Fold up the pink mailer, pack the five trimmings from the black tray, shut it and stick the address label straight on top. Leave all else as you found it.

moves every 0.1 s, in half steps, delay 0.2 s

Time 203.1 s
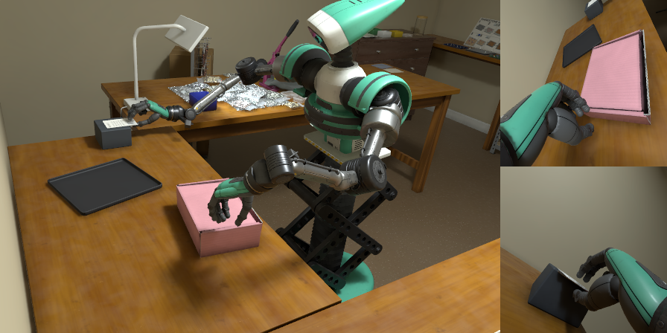C527 R404654635419546464459412477020t515529625i524564625m506565625r490540566l479539560e512615704 L504642463496600503584505445021t515471624i521436626m504436626r488435622l473433609e586622492

R502500502
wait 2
R500500500
hold
Rt500506500i500495500m500495500
hold
Rt500506500i500495500m500495500
Rt500506500i500495500m500495500
Rt500506500i500495500m500495500
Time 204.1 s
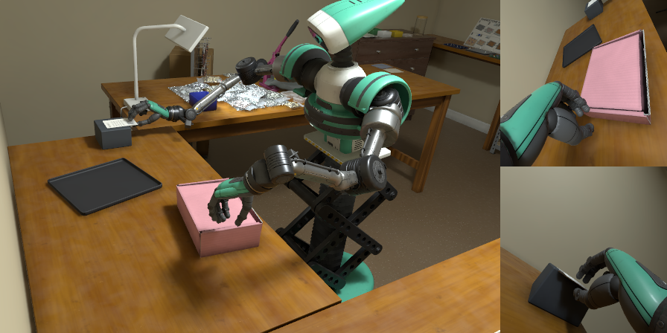C527 R404654635419546464459412477011t515534625i524560625m506560625r490540566l479539560e512615704 L504642463496600503584505445021t515471624i521436626m504436626r488435622l473433609e586622492

Rt500506500i500495500m500495500
Rt500505500i500495500m500495500
Rt500504498i500498499m500499499
Rt500510496i499496498m500497497r500500498l500500498
Rt501515494i498494497m499494496r500500497l501500497
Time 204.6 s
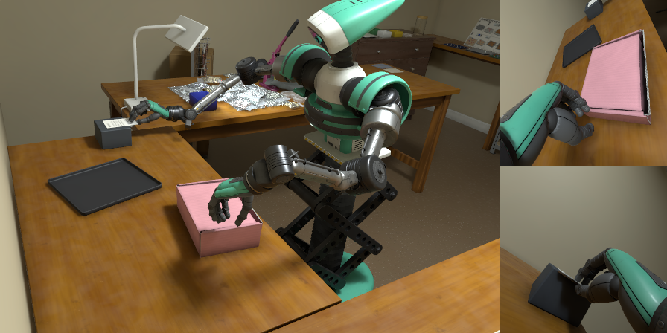C527 R404654635419546464460411477001t515539626i524555626m506555626r490540566l479539560e512615704 L504642463496600503584505445021t515471624i521436626m504436626r488435622l473433609e586622492

Rt501515495i498492497m499493497
Rt501513495r500500497l501501497
Rm500492497r500500497
Rl501500498
Rr500500497l500500498
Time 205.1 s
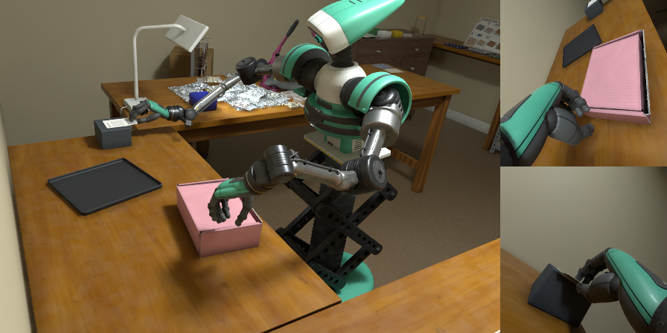C527 R404653635419546463460411477000t515543624i524555625m506555625r490540562l479540556e512615704 L504642463496600503584505445021t515471624i521436626m504436626r488435622l473433609e586622492

R504494502498500504500l500500498
R508476504495502512500r500501497l500500498
R519454511491502516500m499493496r500501497l500501498
R537432522491500518500
R547426524491500516500
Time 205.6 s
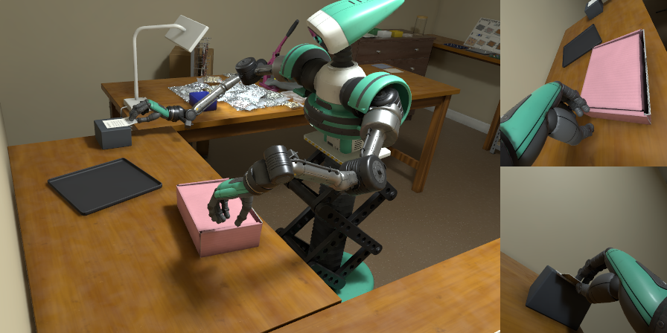C527 R405650635417541463464409480000t515543624i524554625m506554625r490541558l479540553e513615705 L503642463496600503584505445021t515471624i521436626m504436626r488435622l473433609e586623492

R549434512493500514500r500501499l500501499
R548450488494500510500
R546470460
R545486440500502500500t502511496r499501499
R545494432
